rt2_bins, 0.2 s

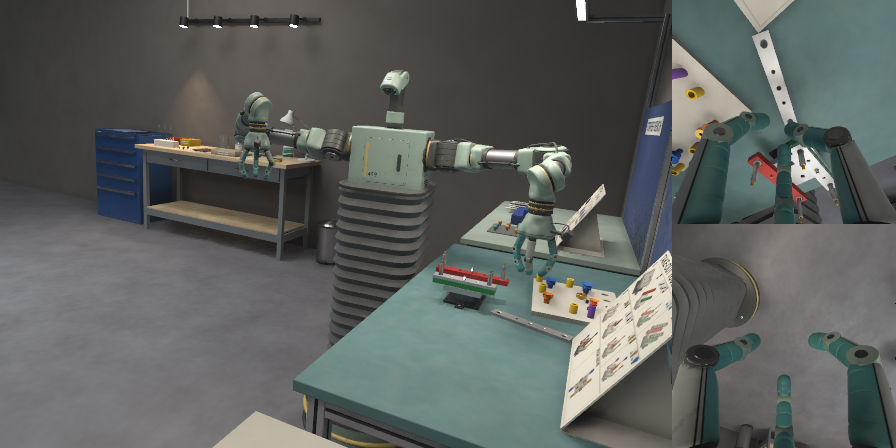R 283 -421 270, 0 0 -100, 1 -100 0, 63, tips 0 -39 147, 34 20 147, -34 20 147. L 502 516 150, 0 0 -100, 98 -21 0, 27, tips 0 9 144, 24 -13 147, -24 -14 147. Base. Camera 1818 453 513, -92 -33 -23, -36 93 7

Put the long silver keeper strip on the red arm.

0 128 128 128 128 128 128 143 128 128 128 128 128 128 128 128 128 136 136 109 128 126 125 201 128 128 128 128 128 128 128 128 128 128 128 128
